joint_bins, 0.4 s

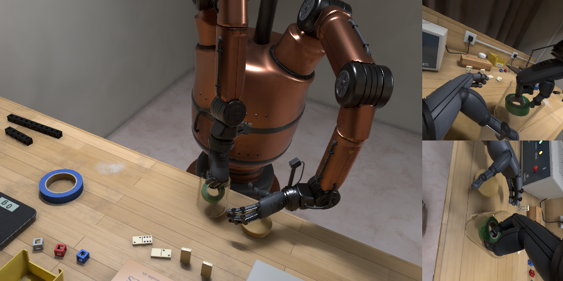R joints -38 75 -15 104 70 -11 -84, 400 52 837, -16 -40 -90, 71 59 -38, 1, tips 13 30 104, 13 50 105, 6 38 53, -9 36 47. L joints 27 80 -16 94 -84 -75 76, 421 141 840, -8 -95 -31, -100 8 1, 81, tips 12 23 96, 18 -101 97, 3 -102 98, -11 -102 95. Torso joints 232. Camera 1144 315 1562, -75 -28 -60, -42 90 11

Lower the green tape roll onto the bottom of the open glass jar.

139 142 135 117 115 120 136 0 128 128 128 128 128 128 128 128 128 128 128 128 123 140 137 129 140 135 115 255 128 128 128 128 128 128 128 128 128 128 128 128 128
